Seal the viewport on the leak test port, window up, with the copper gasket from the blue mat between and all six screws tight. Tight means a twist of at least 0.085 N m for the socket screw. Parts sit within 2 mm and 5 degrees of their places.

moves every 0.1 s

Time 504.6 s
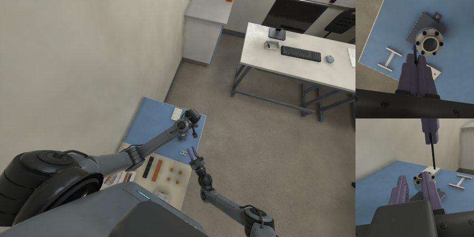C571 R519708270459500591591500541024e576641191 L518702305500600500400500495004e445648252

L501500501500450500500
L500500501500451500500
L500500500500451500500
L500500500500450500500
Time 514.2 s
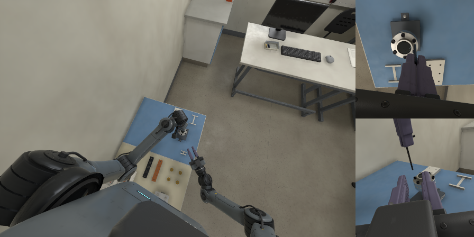C571 R519708270459500591591500541024e576641191 L501702303500600500410500544004e435650242

L501500500500450499500
L501500500500451500500
L500500500500451500500
L500500500500450500500
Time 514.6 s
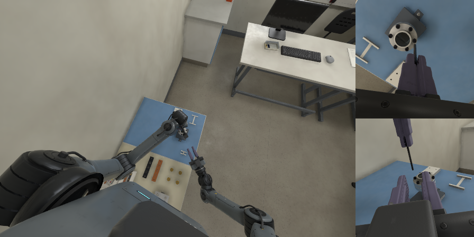C571 R519708270459500591591500541024e576641191 L501702303500600500405500469004e433650243

L500500500500450500500
L501500500500450500500
L501500500500450500500
L500500500500451501500
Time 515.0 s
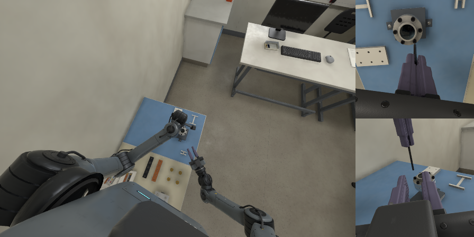C571 R519708270459500591591500541024e576641191 L501702303500600500453500412004e432650246

L499500500500451501500
L500499500500450500500
L500500500500450500500
L500500500500450501500
